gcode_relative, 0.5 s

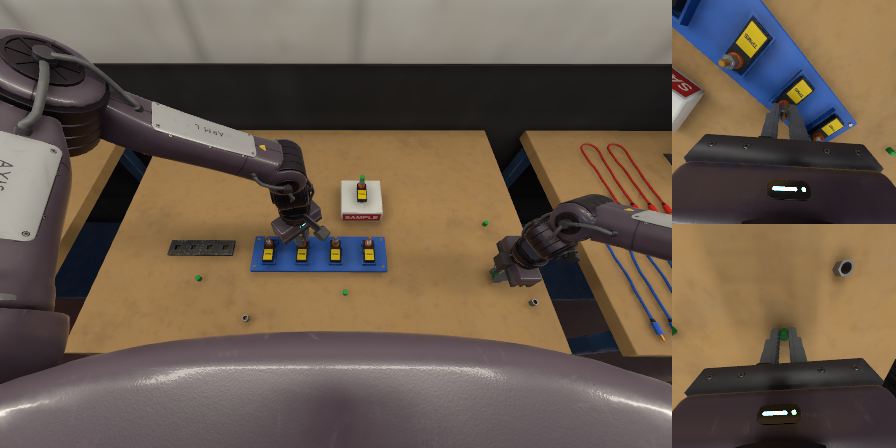R 367 -424 16, 0 0 -100, -100 0 0, 13. L 450 90 61, 0 0 -100, -65 76 0, 13. Base. Head 0 60. Camera 123 -2 702, 50 0 -86, 0 -100 0

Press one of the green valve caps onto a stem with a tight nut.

T1 G91 G1 X0.0 Y0.0 Z0.0 A0.0 B0.0 C0.0 S0.4
T2 G91 G1 X0.0 Y0.0 Z0.0 A0.0 B0.0 C-4.6 S28.3
